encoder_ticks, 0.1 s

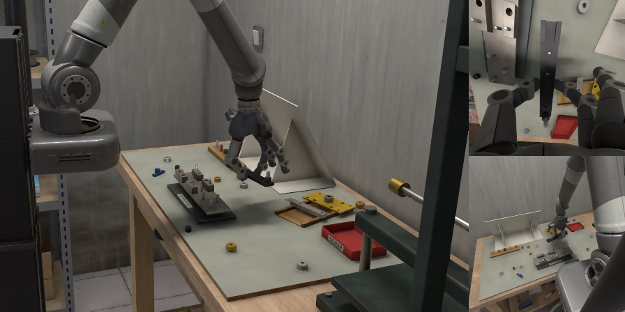R joints -11 26 -8 123 1 33 -31, 518 33 127, 6 2 -100, 95 30 6, 21, tips 0 -23 175, 30 95 176, 0 22 177, -30 95 176. Torso joints 880. Base. Camera 54 -1498 707, 25 91 -32, 97 -25 3
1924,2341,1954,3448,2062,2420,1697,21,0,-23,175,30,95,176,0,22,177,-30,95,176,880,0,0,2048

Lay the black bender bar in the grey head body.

1877,2318,1945,3485,2062,2409,1758,7,0,-1,166,30,96,176,0,-13,161,-30,96,176,880,0,0,2048
